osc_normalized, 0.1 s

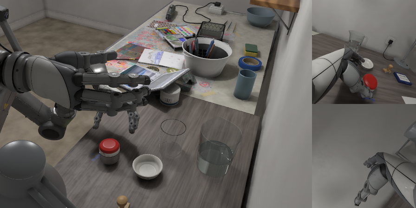R 719 61 1198, 62 78 -3, 78 -62 1, 104, tips 9 -10 133, 25 112 135, 7 113 135, -11 113 131. L 562 291 837, 26 -78 -57, -95 -31 0, 95, tips 10 4 134, 25 -107 135, 6 -107 136, -11 -107 131. Camera 915 -310 1432, -28 76 -59, 92 39 7

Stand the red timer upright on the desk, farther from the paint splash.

[0.000, 0.000, 0.000, 0.000, 0.000, 0.000, -1.00, 0.000, 0.000, 0.000, 0.000, 0.000, 0.000, 0.000, 0.000, 0.000, 0.000, 0.000, 0.000, 0.002, -0.014, -0.020, 0.000, 0.000, 0.000, -0.81, 0.001, -0.006, 0.000, 0.000, 0.000, 0.000, 0.000, 0.000, 0.000, 0.000, 0.006, 0.000]
